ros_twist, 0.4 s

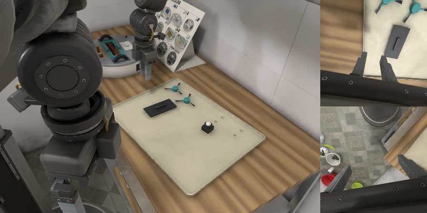R 349 -167 336, 0 0 -100, 0 100 0, 110. L 294 444 128, 0 0 -100, 63 -78 0, 32. Base. Camera 478 -370 668, -12 76 -64, 99 16 0

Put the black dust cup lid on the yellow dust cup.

right_twist: {linear: {x: 0.000, y: 0.000, z: 0.000}, angular: {x: 0.00, y: 0.00, z: 0.00}}
right_gripper: {position: 0.110}
left_twist: {linear: {x: 0.117, y: -0.099, z: -0.045}, angular: {x: 0.00, y: 0.00, z: 0.02}}
left_gripper: {position: 0.032}
cmd_vel: {linear: {x: 0.000, y: 0.000}, angular: {z: 0.000}}
